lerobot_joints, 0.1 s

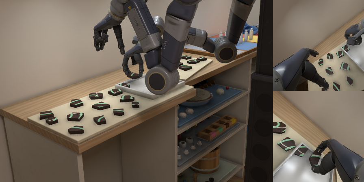R joints -14 23 -28 86 -12 -78 39, 497 26 71, 0 0 -100, 100 7 0, 52, tips 14 10 124, 24 78 125, 6 77 125, -10 43 57, -21 41 52. L joints 26 21 -13 132 13 -115 -3, 398 249 233, 0 0 -100, -100 0 0, 96, tips 15 12 123, 23 -106 124, 6 -106 125, -10 -40 66, -21 -39 60. Torso joints 695. Base. Camera -543 1140 532, 64 -69 -34, -74 -67 -4
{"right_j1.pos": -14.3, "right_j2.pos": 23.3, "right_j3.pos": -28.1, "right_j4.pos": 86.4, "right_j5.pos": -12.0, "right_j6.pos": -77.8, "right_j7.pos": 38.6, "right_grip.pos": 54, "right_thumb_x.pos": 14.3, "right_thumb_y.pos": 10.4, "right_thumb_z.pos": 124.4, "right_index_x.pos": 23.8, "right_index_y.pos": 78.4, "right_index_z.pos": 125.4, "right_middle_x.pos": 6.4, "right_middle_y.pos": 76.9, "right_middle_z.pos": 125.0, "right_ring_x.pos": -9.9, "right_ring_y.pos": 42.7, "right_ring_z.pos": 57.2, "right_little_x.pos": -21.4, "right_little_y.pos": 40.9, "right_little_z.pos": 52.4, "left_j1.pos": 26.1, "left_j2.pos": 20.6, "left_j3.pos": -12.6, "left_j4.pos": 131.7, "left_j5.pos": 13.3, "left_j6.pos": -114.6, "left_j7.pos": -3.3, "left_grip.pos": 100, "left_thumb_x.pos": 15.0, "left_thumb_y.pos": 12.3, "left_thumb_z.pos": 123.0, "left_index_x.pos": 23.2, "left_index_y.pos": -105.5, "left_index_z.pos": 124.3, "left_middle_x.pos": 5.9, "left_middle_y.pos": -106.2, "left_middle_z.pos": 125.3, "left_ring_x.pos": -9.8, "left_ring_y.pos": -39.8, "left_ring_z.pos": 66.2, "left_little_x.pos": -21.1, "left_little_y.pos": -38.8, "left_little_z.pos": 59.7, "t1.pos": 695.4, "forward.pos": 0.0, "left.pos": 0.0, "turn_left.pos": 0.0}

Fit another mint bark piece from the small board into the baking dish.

{"right_j1.pos": -16.5, "right_j2.pos": 24.0, "right_j3.pos": -28.6, "right_j4.pos": 83.6, "right_j5.pos": -12.9, "right_j6.pos": -76.4, "right_j7.pos": 41.7, "right_grip.pos": 39, "right_thumb_x.pos": 14.4, "right_thumb_y.pos": 18.0, "right_thumb_z.pos": 124.0, "right_index_x.pos": 22.9, "right_index_y.pos": 74.5, "right_index_z.pos": 125.5, "right_middle_x.pos": 6.4, "right_middle_y.pos": 74.1, "right_middle_z.pos": 124.6, "right_ring_x.pos": -10.0, "right_ring_y.pos": 42.9, "right_ring_z.pos": 57.0, "right_little_x.pos": -21.0, "right_little_y.pos": 40.9, "right_little_z.pos": 52.4, "left_j1.pos": 26.1, "left_j2.pos": 20.6, "left_j3.pos": -12.6, "left_j4.pos": 131.7, "left_j5.pos": 13.3, "left_j6.pos": -114.6, "left_j7.pos": -3.2, "left_grip.pos": 100, "left_thumb_x.pos": 15.0, "left_thumb_y.pos": 12.0, "left_thumb_z.pos": 123.1, "left_index_x.pos": 23.3, "left_index_y.pos": -105.6, "left_index_z.pos": 124.3, "left_middle_x.pos": 6.0, "left_middle_y.pos": -106.2, "left_middle_z.pos": 125.3, "left_ring_x.pos": -10.2, "left_ring_y.pos": -39.6, "left_ring_z.pos": 66.9, "left_little_x.pos": -20.5, "left_little_y.pos": -38.7, "left_little_z.pos": 60.5, "t1.pos": 695.5, "forward.pos": -0.2, "left.pos": 0.0, "turn_left.pos": 0.0}
